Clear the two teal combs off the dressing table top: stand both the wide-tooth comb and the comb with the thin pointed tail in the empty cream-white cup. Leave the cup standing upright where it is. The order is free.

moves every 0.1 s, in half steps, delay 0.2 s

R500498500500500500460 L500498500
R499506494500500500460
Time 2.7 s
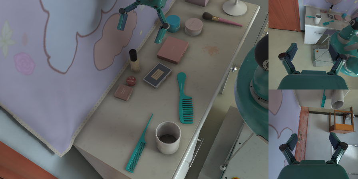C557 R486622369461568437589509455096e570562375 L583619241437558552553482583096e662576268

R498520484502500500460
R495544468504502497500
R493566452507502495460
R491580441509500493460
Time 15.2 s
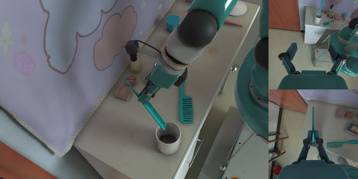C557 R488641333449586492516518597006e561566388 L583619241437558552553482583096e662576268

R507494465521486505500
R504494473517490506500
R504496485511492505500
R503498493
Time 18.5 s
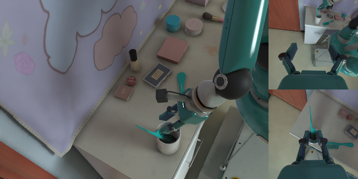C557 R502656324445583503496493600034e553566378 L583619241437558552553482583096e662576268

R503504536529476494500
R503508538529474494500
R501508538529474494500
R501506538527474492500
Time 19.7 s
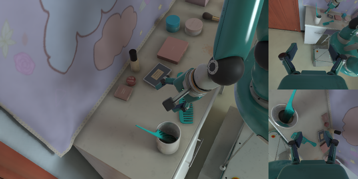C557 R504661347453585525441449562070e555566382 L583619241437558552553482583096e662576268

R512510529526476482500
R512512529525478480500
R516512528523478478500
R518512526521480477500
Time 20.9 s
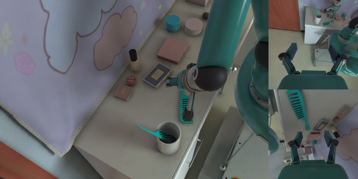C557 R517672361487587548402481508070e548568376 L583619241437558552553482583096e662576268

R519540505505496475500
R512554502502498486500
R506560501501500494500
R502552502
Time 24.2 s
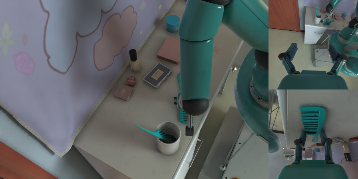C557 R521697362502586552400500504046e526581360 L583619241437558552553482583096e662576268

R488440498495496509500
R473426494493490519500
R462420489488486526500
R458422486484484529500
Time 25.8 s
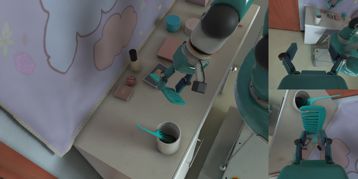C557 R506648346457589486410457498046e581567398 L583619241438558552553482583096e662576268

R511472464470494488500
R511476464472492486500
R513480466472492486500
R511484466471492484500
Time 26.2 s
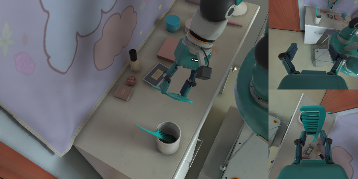C557 R508642338464586464407463503046e585567397 L583619241437558552553482583096e662576268

R511486466471490484500
R507490465469490484500
R503492465465490485500
R501494467464490487500
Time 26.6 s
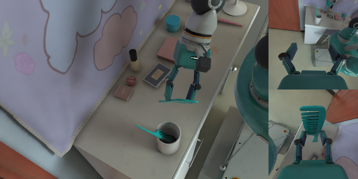C557 R510639331477580445403474504046e583565392 L583619241437558552553482583096e662576268

R496498470464490491500
R492502473467490495500
R489502479471494498500
R490502485478496499500
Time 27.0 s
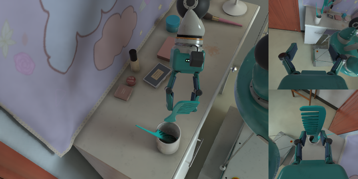C557 R510638325487567427401483502046e577563387 L583619241437558552553482583096e662576268

R495500493486498500500
R498498498
R500498500498500500500
R500498500
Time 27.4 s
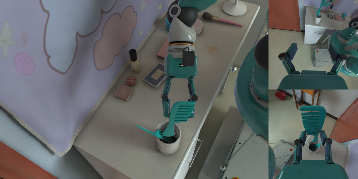C557 R508639322490555417401485502046e569563384 L583619241437558552553482583096e662576268

hold
hold
R500510502
R500524502
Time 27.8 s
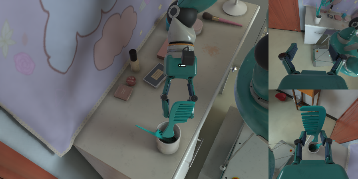C557 R508639322490554416401485502046e569563384 L583619241437558552553482583096e662576268

R500546500
R500564500
R500572500
R500570502
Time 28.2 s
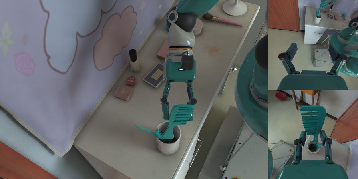C557 R508647322490554416401485501046e561565383 L583619241437558552553482583096e662576268

R500564502
R502554502
R500540502
R500526500500500500519
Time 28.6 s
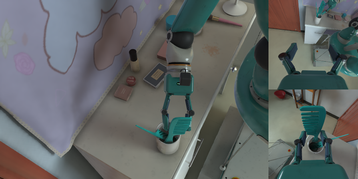C557 R508662322490554416401485502046e547569382 L583619241437558552553482583096e662576268

R502512500
hold
hold
hold
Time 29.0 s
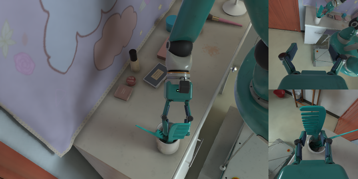C557 R508667322490554416401485502046e543571381 L583619241437558552553482583096e662576268

hold
hold
hold
R499488510
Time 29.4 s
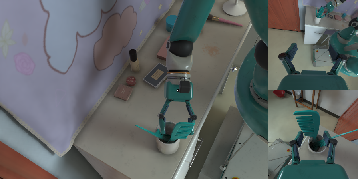C557 R508667322490554416401485502065e543571381 L583619241437558552553482583096e662576268

R501478522500502500500
R504460540
R508448553
R509440563
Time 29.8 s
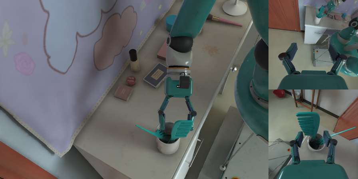C557 R508664325490554416401485502065e546569382 L583619241438558552553482583096e662576268

R510438569
R508436572
R508438568
R507454549
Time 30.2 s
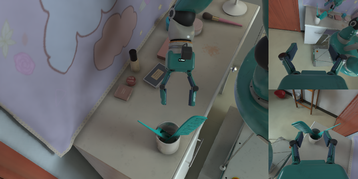C557 R510650341489554416401484503065e562564380 L583619241438558552553482583096e662576268

R504472530
R502486514
hold
hold
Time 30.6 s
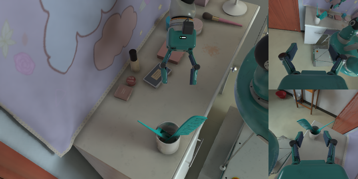C557 R511643348489554416401484503065e566563378 L583619241437558552553482583096e662576268

hold
hold
hold
R498498500
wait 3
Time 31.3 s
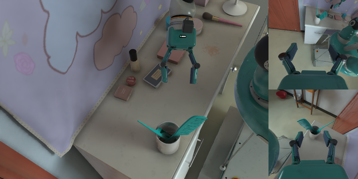C557 R511643348490554416401485502065e566563378 L583619241437558552553482583096e662576268

hold
hold
hold
hold
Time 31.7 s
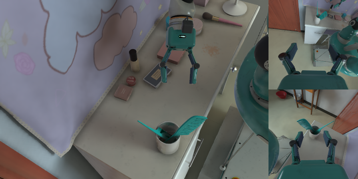C557 R511643348490554416401485502065e566563378 L583619241437558552553482583096e662576268

hold
hold
hold
hold
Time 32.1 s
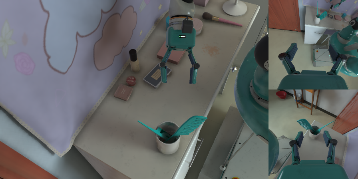C557 R511643348490554416401485502065e566563378 L583619241437558552553482583096e662576268

done
